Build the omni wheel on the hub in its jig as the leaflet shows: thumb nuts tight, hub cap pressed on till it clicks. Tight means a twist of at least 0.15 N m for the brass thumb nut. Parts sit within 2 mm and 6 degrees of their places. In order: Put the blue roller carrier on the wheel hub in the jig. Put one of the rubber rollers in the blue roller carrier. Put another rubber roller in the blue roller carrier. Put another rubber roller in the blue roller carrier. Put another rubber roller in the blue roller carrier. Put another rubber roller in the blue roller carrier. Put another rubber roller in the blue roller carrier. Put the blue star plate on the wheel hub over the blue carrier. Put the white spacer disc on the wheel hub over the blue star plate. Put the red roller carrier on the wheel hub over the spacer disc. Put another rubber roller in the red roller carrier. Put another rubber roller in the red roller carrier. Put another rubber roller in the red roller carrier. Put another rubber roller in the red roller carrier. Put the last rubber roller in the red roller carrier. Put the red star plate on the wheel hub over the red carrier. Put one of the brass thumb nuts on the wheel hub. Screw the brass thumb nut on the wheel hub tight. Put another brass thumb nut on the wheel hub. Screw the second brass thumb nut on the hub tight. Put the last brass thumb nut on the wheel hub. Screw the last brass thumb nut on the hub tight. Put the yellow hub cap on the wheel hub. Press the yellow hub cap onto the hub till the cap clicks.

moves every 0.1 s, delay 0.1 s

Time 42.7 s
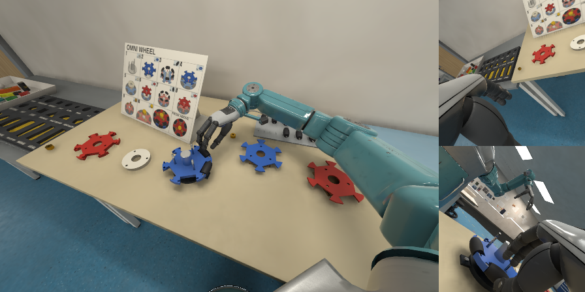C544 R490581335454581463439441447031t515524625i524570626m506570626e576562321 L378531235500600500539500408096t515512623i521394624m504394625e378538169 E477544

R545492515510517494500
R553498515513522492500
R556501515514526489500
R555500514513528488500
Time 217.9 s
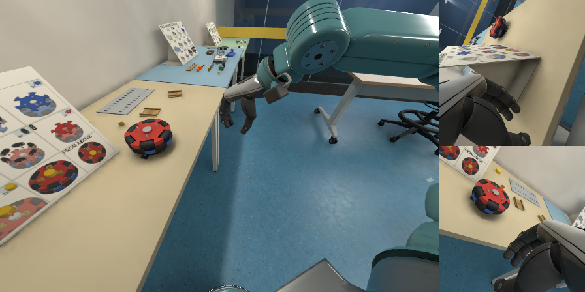C544 R509559329500600501426500567031t515524624i524570625m506570625e600519308 L323568221477596517448502415031t516477624i524430625m506431625e380536165 E477544

L475512535512496504500
L477512537513495505500
L482512540513496505500
L488511543511496505500
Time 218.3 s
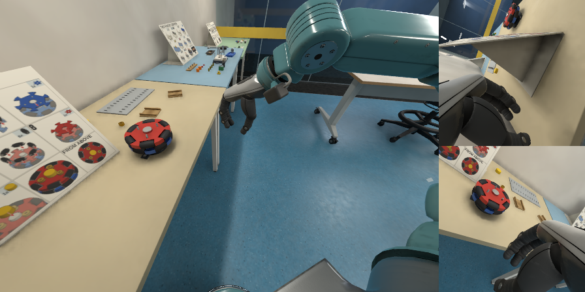C544 R509560329500600501426500567031t515524624i524570625m506570625e600519308 L313573235471591531452514414031t516477624i524430625m506431625e375539174 E477544

L495509545507497504500
L501507547
L505507547
L508506547501500500500
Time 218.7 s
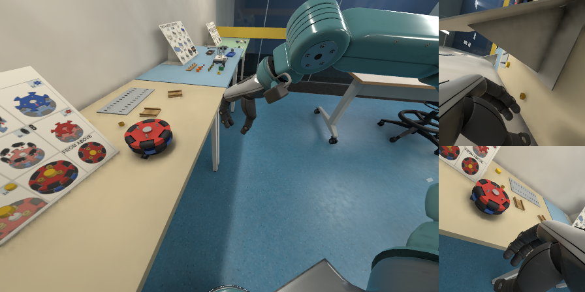C544 R509559329500600501426500567031t515524624i524570625m506570625e600519308 L309577254466585539454521414031t516477624i524430625m506431625e373542181 E477544

L509505547
L509505547
L509506545
L508505541
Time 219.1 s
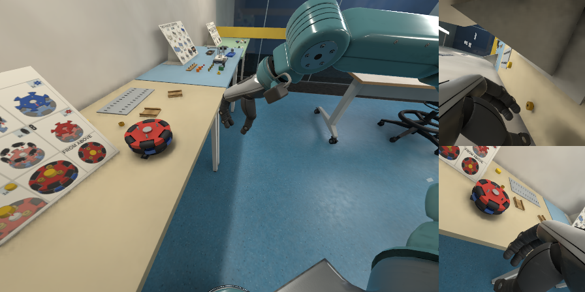C544 R509559329500600501426500567031t515524624i524570625m506570625e600519308 L312579271466585540454522414031t516477624i524430625m506431625e370544192 E477544

L507504533
L505502526
L503501514
hold
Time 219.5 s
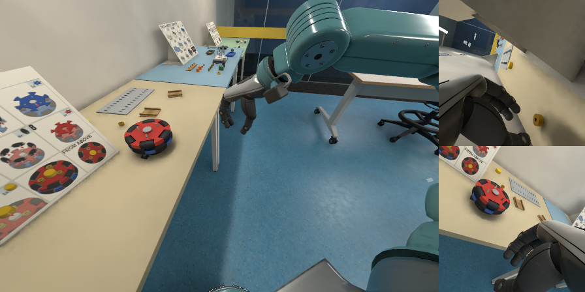C544 R509560329500600501426500567031t515524624i524570625m506570625e600519308 L315581288466585540454522414031t516477624i524430625m506431625e369546201 E477544

L500500500
hold
hold
L499507506e500498506
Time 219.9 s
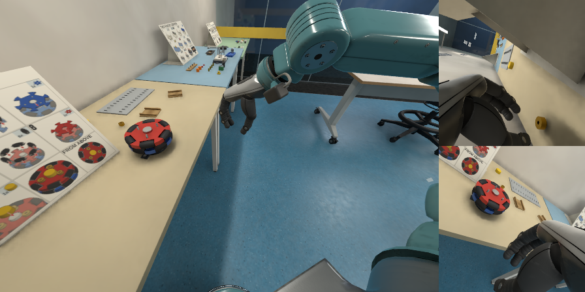C544 R509560329500600501426500567031t515524624i524570625m506570625e600519308 L316581289466585540454522414031t516477624i524430625m506431625e369547202 E477544

L498513512499500501500e501501513
L498516514
L499517511499499501500
L499517507
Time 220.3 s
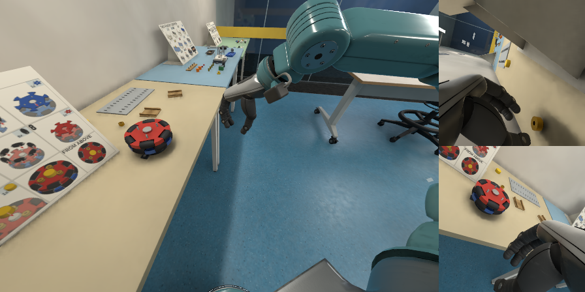C544 R509559329500600501426500567031t515524624i524570625m506570625e600519308 L315586294465585539454521414031t516477624i524430625m506431625e369547207 E477544

L499516503
L500514501
L499510500
hold
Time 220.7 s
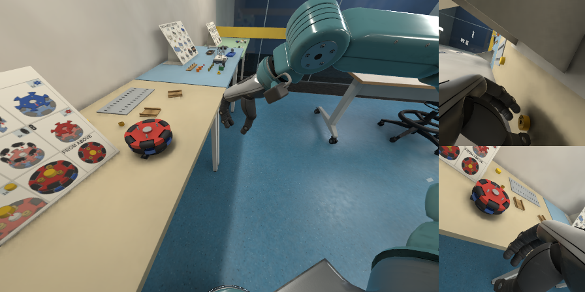C544 R509560329500600501426500567031t515524624i524570625m506570625e600519308 L315592295464585538455520413031t516477624i524430625m506431625e370550209 E477544

L500502500
hold
L500502500
hold
L500502500499500500500t500496500i500505500m500504500
L500503501497500502500
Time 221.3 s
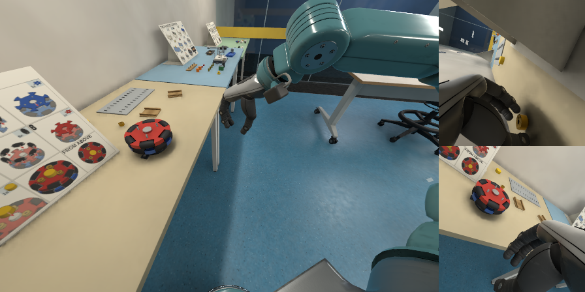C544 R509560329500600501426500567031t515524624i524570625m506570625e600519308 L314593295464585538455520413031t515476624i524430625m506431625e370550209 E477544

L500503501497501502500t501496500i500505500m500504500
Lt501496500i500505500m500504500
Lm500504500
L500501501500500500500t501496500
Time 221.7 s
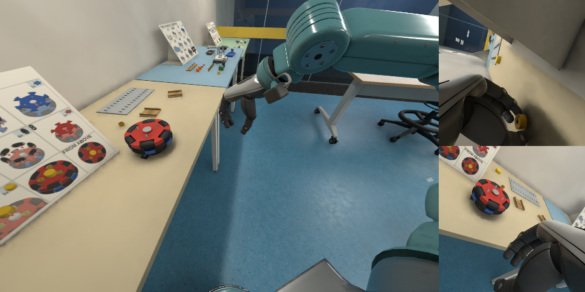C544 R509560329500600501426500567031t515524624i524570625m506570625e600519308 L314593295463585536454516413021t514472624i524437625m506436625e370550210 E477544

Lt501500500i500501500m501500500
Lt502496499i500503499m500501499
Lt502492498i499504499m500503499
L500499500t502490498i499505499m500504499
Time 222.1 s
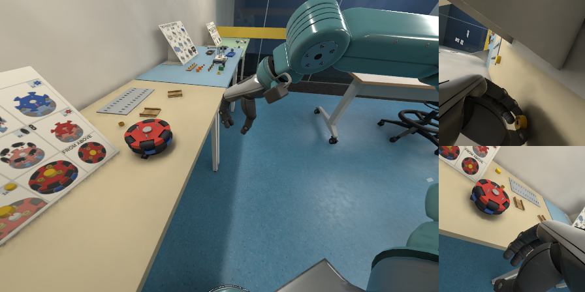C544 R509559329500600501426500567031t515524624i524570625m506570625e600519308 L314593295462585536454516413017t514470624i524439625m506438625e370550210 E477544

L501496500t501495499i499503499m500501500
L500493500t501499500
L500491500
L500490500
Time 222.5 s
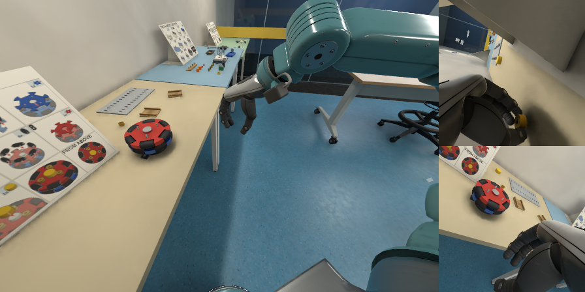C544 R509559329500600501426500567031t515524624i524570625m506570625e600519308 L315592295463586536454516413015t514469624i524438625m506440624e370549210 E477544

L500488500
L500487500
L500489500
hold
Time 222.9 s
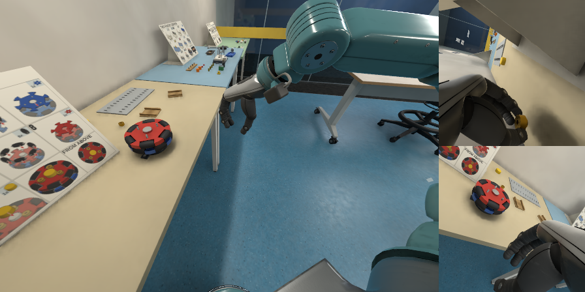C544 R509559329500600501426500567031t515524624i524570625m506570625e600519308 L315587295463585536454516413015t515469624i523438625m506440624e370548209 E477544

hold
hold
L498499490
L497497479t500497499
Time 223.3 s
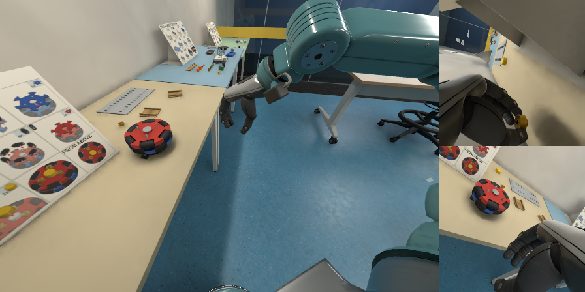C544 R509560329500600501426500567031t515524624i524570625m506570625e600519308 L315586295463585536454516413015t515469624i523438625m506440624e370547209 E477544

L495494468
L495493462
L495493454
L495493449
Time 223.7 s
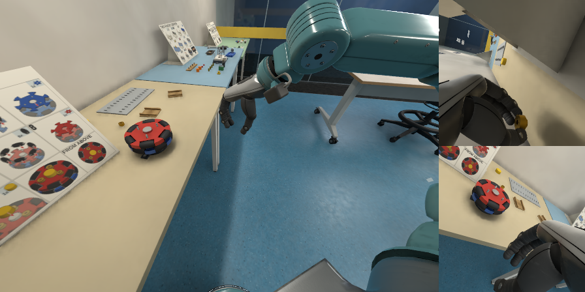C544 R509559329500600500426500567031t515524624i524570625m506570625e600519308 L313584281462585536454516413015t514469624i523438625m506440624e369546199 E477544

L495492446
L497492445
L500493445
L504493445
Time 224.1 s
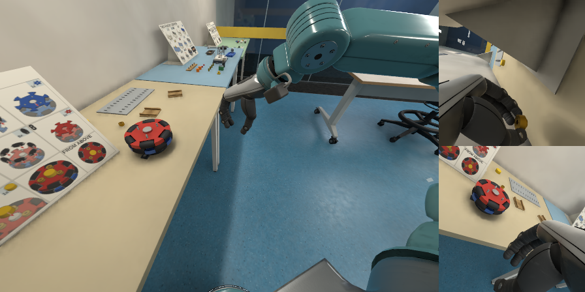C544 R509560329500600500426500567031t515524624i524570625m506570625e600519308 L311581261462585536454516413015t514469624i523438625m506440624e372542183 E477544

L513492448t500496499m500501500e518489458
L525491454e524490454
L537490464
L546490474i500504499
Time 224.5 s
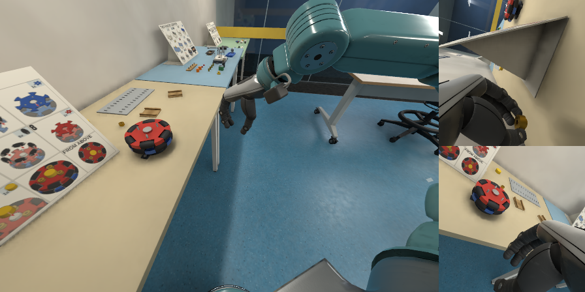C544 R509560329500600500426500567031t515524624i524570625m506570625e600519308 L319577238462585536454516413015t514469624i523438625m506441624e380538165 E477544

L551489482t501495499
L553489485t501494499i500505499m500501500
L554488487t501493499
L554487489t501492498i499506498m500502499
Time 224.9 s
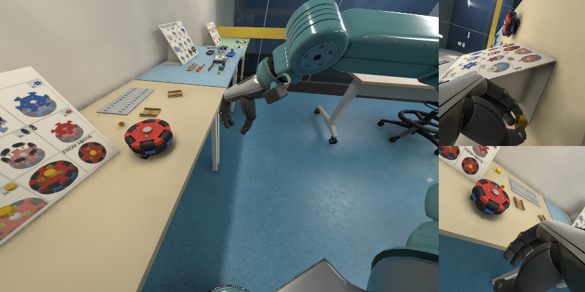C544 R509560329500600500426500567031t515524624i524570625m506570625e600519308 L340573230462585536454516413013t513468624i524438625m506441624e395532148 E477544

L553486498t501494498m500501499
L551484509t502495499i499506499m500501500e524494487
L545483523500502499500t502496499i499505499e509493497
L538482533500503499500i499506499
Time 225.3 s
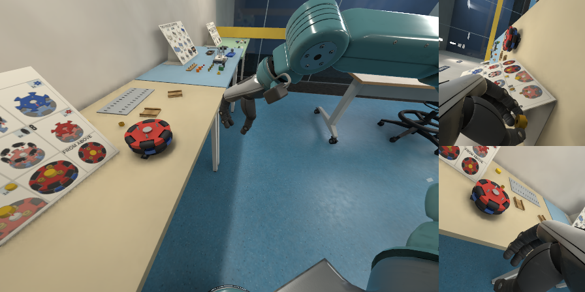C544 R509560329500600501426500567031t515524624i524570625m506570625e600519308 L361567231462585536454516413013t513468624i525439626m506442624e409528139 E477544

L534483540500504500500t502497500i499504499m500499500
L531484544500505500500t502498500
L530487546500505500500t501499500i499503499
L530491546500505499500m500499501
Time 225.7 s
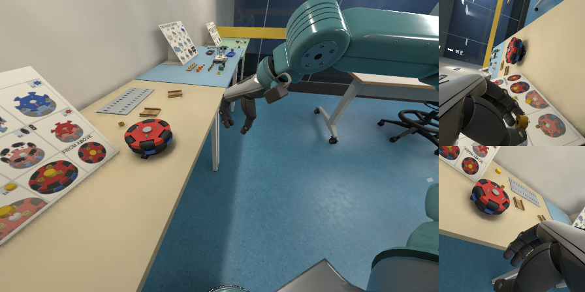C544 R509559329500600501426500567031t515524624i524570625m506570625e600519308 L375560248464586537449515415014t514469624i525439626m506441624e404521143 E477544

L530495547501505500500t501499500m500499501e474477534
L529497547501505500500e475475540
L528500547501505500500m500499500e476477544
L527501546501506500500i499502500e478480548
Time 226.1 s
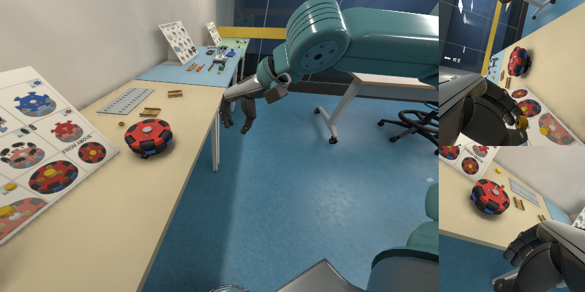C544 R509559329500600501426500567031t515524624i524570625m506570625e600519308 L388558267467586539444515419016t514470625i524439626m506440625e393512157 E477544

L527502546500506500500t501498500e478486550
L527502546501505500500e481488553
L527502546501505500500i500502499
L528501547501505500500
